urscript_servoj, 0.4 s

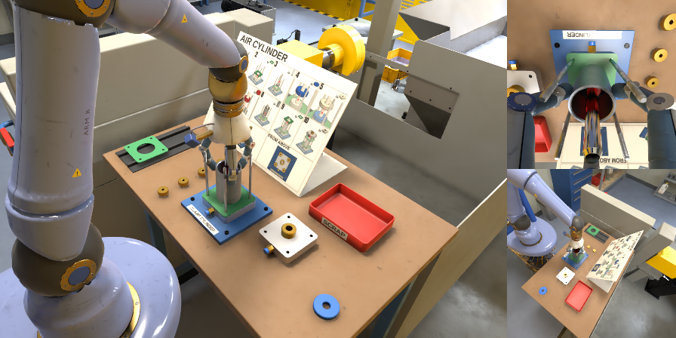R joints -1 12 9 117 -2 51 -43, 436 60 120, 0 0 -100, 58 81 0, 53, tips 0 -35 147, 31 19 146, -28 16 146. Torso joints 514. Base. Camera 1 -407 646, 57 52 -64, 69 -72 3
servoj([-0.0188, 0.2115, 0.1553, 2.0369, -0.0412, 0.8964, -0.7498])
rq_move(159)
set_thumb([0.000, -0.035, 0.147])
set_index([0.031, 0.019, 0.146])
set_middle([-0.028, 0.016, 0.146])
set_torso([0.514])
set_base([0.000, 0.000, 0.0000])

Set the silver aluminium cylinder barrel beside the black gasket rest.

servoj([-0.0162, 0.2023, 0.1552, 2.0278, -0.0384, 0.9137, -0.7543])
rq_move(187)
set_thumb([0.000, -0.027, 0.145])
set_index([0.022, 0.013, 0.143])
set_middle([-0.021, 0.013, 0.144])
